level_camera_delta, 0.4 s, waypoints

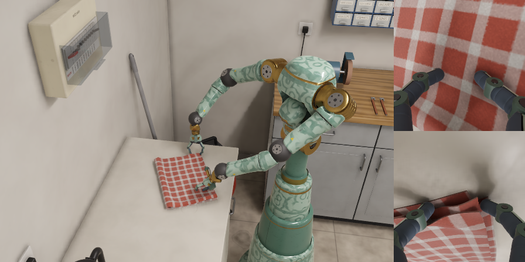R -14 1259 1579, 1 94 -35, 100 0 2, 36, tips 0 -26 96, 0 22 96. L 6 1251 1319, -51 82 25, 83 40 38, 23, tips 0 17 96, 0 -17 97. Camera 2169, 0 58 81, 100 1 0

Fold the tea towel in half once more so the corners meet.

R500501500500500500490t500500500i500490500 L501502501500500500506t500506501i500500500
